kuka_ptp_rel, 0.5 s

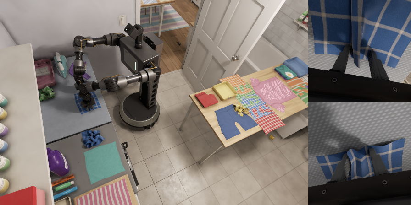R joints 105 11 -126 85 -58 18 86, 579 -139 853, 0 0 -100, -98 20 0, 41. L joints 102 -3 -128 63 -59 28 58, 622 67 853, 0 0 -100, -98 19 0, 40. Torso joints 677. Base. Camera 796 997 2238, -41 -39 -83, -78 62 9

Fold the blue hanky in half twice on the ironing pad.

R: PTP_REL {A1 0.02, A2 -0.14, A3 -0.06, A4 -0.11, A5 -0.14, A6 -0.01, A7 -0.02}
R: GRIP(34.9)
L: PTP_REL {A1 0.03, A2 0.12, A3 0.15, A4 0.31, A5 -0.04, A6 -0.19, A7 0.18}
L: GRIP(32.6)
